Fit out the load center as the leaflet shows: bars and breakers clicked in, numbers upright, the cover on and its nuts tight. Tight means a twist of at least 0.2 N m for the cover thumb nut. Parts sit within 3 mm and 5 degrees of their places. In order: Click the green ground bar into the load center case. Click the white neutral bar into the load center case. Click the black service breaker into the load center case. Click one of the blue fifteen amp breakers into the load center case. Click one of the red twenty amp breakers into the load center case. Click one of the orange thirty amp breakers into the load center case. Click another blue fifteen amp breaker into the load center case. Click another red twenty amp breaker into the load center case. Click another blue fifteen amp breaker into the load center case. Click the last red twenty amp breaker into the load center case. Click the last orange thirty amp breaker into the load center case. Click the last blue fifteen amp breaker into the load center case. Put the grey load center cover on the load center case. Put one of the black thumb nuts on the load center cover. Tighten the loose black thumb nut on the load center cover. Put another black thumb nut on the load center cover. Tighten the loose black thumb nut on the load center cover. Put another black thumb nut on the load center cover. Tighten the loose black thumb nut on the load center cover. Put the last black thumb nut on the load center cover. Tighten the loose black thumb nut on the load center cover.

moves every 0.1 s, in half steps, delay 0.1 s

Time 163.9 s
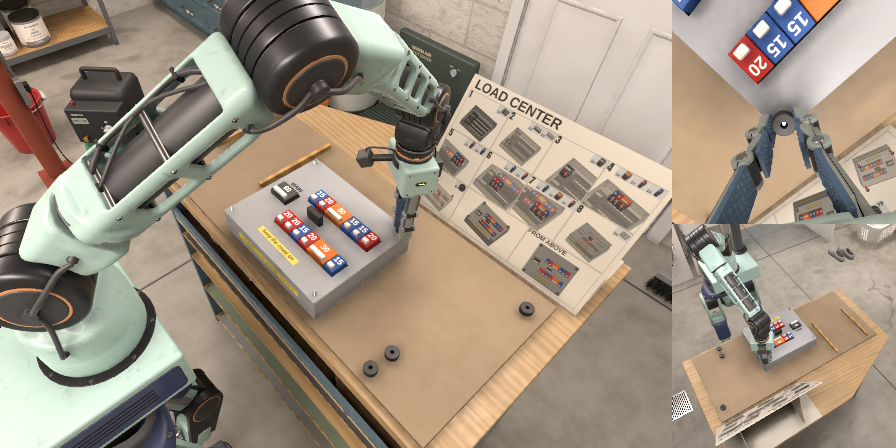C549 R533670399500600500488500599023e491547343

R500500500500604500500
R500500500500602500500
R500500500498604499500
R500500500498604499500
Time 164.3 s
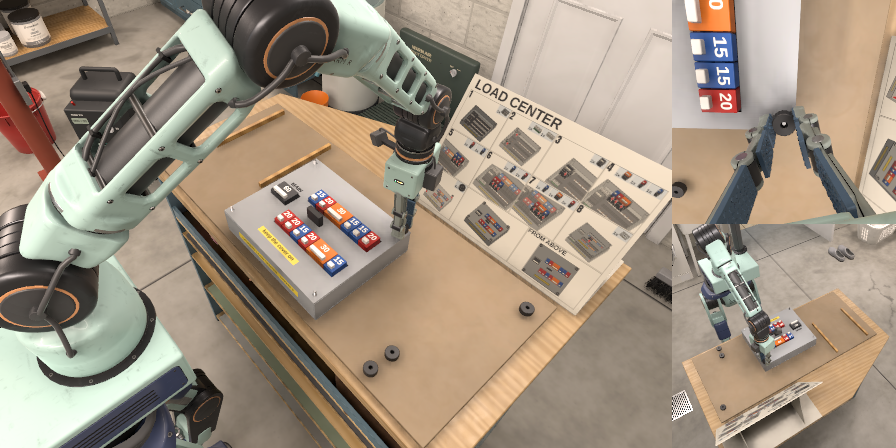C549 R533670399500600501562499579023e487545349

R500500500498604499500
R498500499497602501500
R498500499497604501500
R498500499497602501500
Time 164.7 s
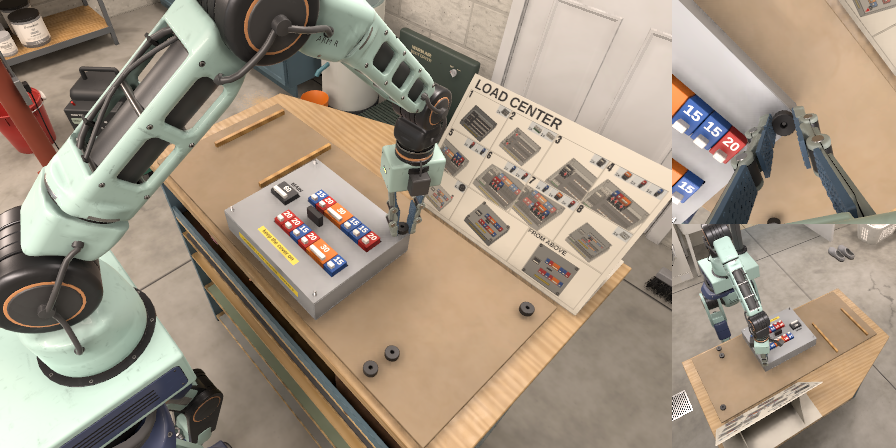C549 R533670399501600501600499501023e481543357

R498500499497604501500
R498500499499604502500
R498500499500602500500
R498500499498602499500
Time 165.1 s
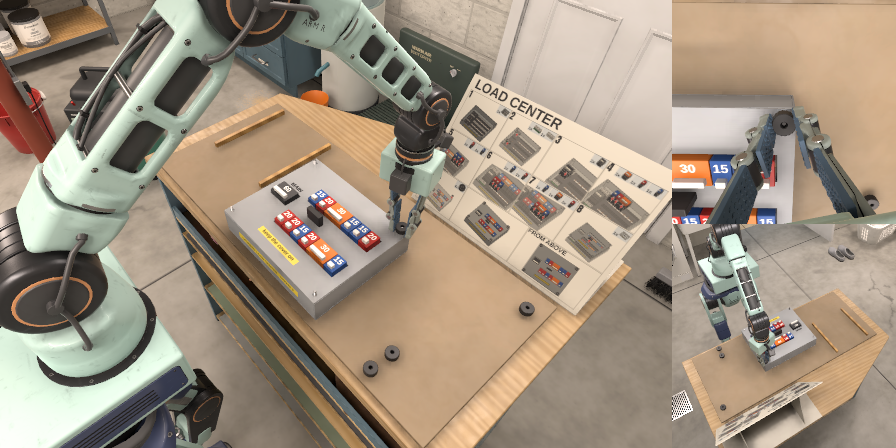C549 R533670399500600501578500437023e478543361

R498500499497604501500
R498500499499604502500
R498500499498602499500
R498500499498604499500
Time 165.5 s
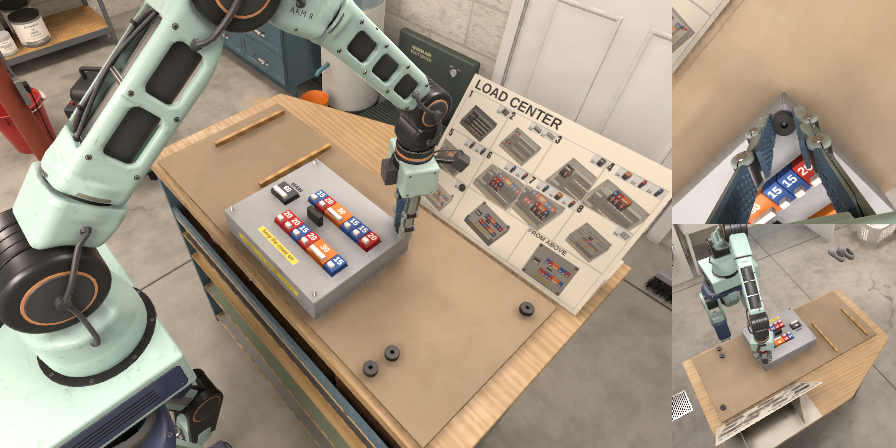C549 R533670399500600501511501401023e474543368

R498500499498604499500
R498500499498602499500
R498500499498602499500
R498500499497602501500
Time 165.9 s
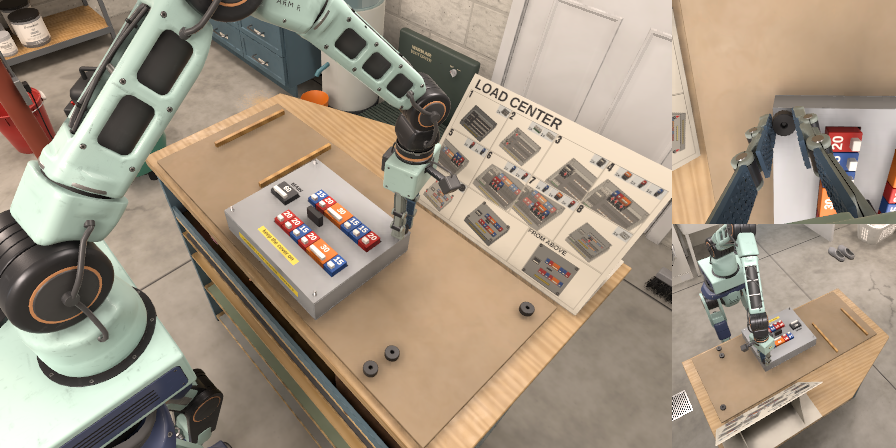C549 R533670399500600501437501422023e470545374

R500500500497604501500
R500500500498604499500
R500500500498602499500
R500500500498602499500
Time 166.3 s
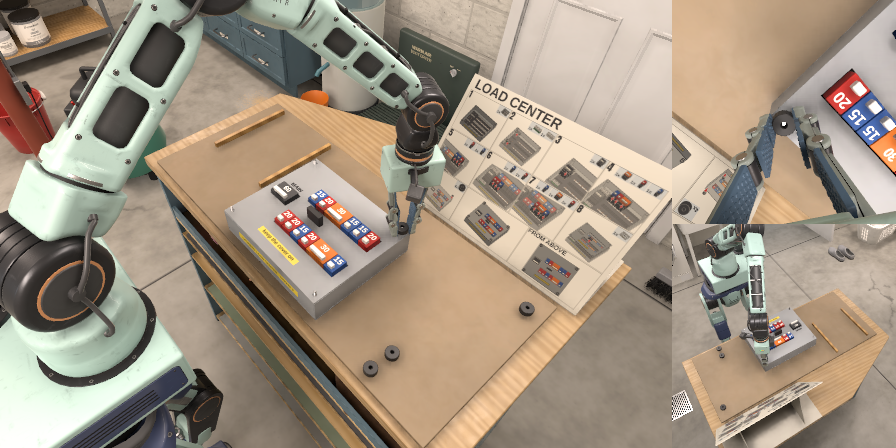C549 R533670399501600501401501489023e465547380

R500500500498602499500
R500500500500602500500
R500500500500602500500
R500498500498594499500e480524530
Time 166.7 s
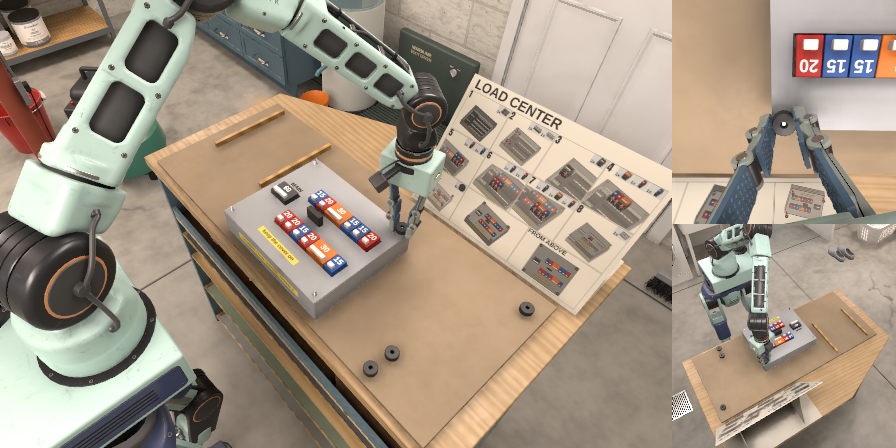C549 R533670399500600501422500563023e461551386

R500498500500560500500
R500498500500522500500
hold
hold
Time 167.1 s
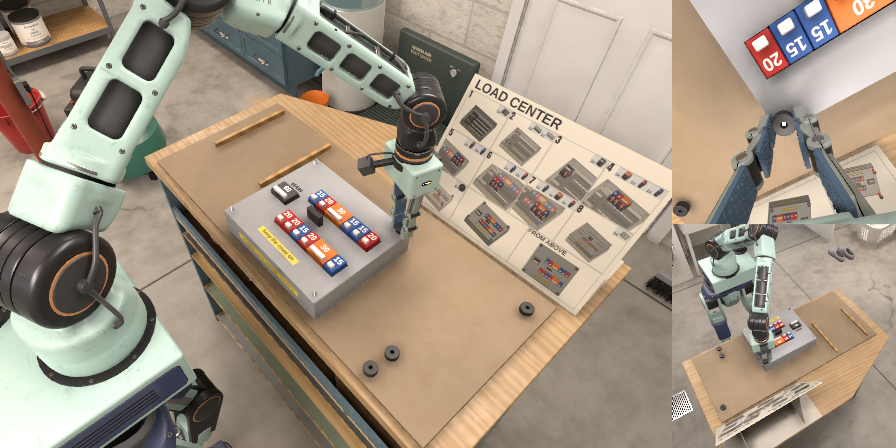C549 R533670399500600500458500591023e459554390

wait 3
R501498498
hold
hold
R501498498500534500500
R499498497499566502500e481528529
R501498498500554500500e479532532
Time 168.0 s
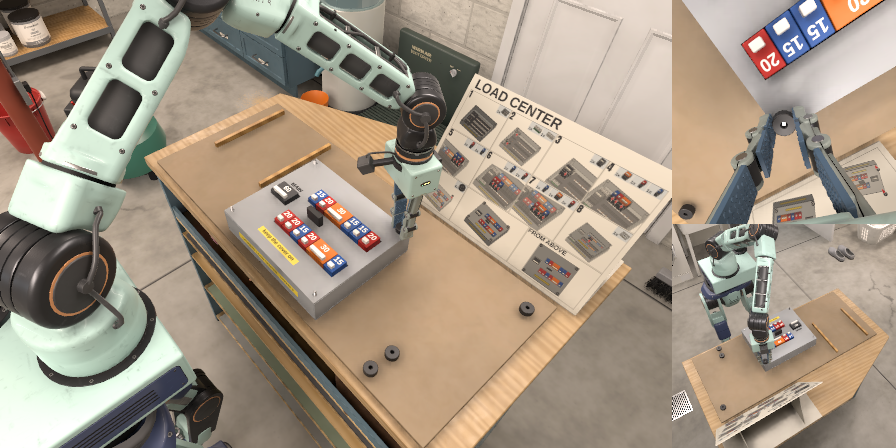C549 R533670399500600501474500596023e457556393

R501496498498524499500
hold
hold
R501498498498502499515
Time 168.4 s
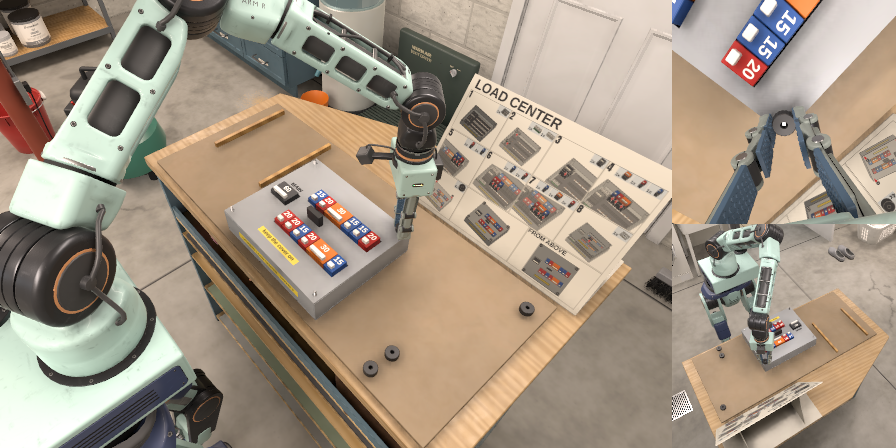C549 R533670399500600500490500599023e456558395

R501498498500502500514
hold
R497500501
hold
